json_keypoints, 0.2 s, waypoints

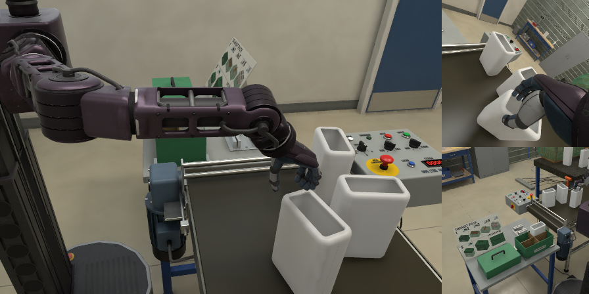R 521 -492 225, 0 1 -100, 99 13 0, 39, tips 13 14 104, 18 66 105, 3 66 106, -10 66 102, -23 68 92. Base. Camera 239 -923 621, 27 80 -54, 95 -30 3
{"arm": {"points": [521.8, -492.7, 344.6, 492.0, -495.7, 224.7, 550.9, -488.0, 224.6], "thumb": [12.8, 13.6, 104.2], "index": [17.8, 65.6, 104.9], "middle": [2.9, 65.6, 105.5], "ring": [-10.5, 66.2, 102.1], "little": [-22.9, 68.0, 91.9]}, "base": [0.0, 0.0, 0.000]}

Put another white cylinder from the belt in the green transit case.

{"arm": {"points": [527.2, -530.1, 340.9, 497.7, -534.2, 220.9, 556.6, -526.4, 220.9], "thumb": [13.1, 13.6, 104.0], "middle": [2.9, 65.8, 105.5], "ring": [-10.5, 65.8, 102.2], "little": [-23.2, 67.2, 91.3]}, "base": [-0.1, 0.1, 0.000]}
